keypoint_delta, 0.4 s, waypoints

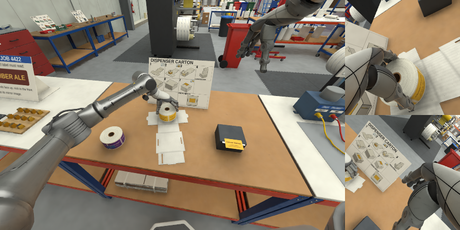R 250 156 416, 0 100 0, -9 0 100, 104, tips 9 -10 133, 25 112 135, 7 113 135, -11 113 131. L -52 507 557, -7 100 -1, -96 -7 -26, 102, tips 12 -13 138, 25 -131 124, 6 -132 125, -12 -128 124. Base. Camera 1427, 0 69 72, 100 0 0

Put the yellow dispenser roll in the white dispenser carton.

R500500500499500500499499500 L502498500515502505487499497t504478500i499506503m500507502r501507503 B500500500
